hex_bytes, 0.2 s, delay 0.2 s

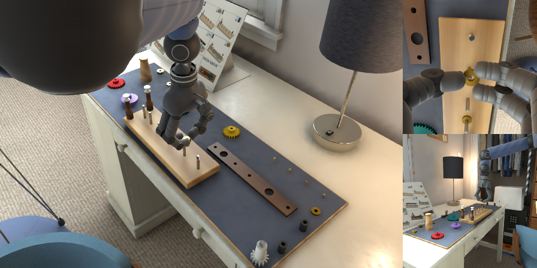R -42 590 651, 0 100 0, -80 0 -60, 8, tips 0 -17 159, 15 14 160, -15 14 161. Base. Camera 701, -1 66 75, 100 1 0

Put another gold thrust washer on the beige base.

7FD80083A800800800FFF800800800800800800800800800800800800
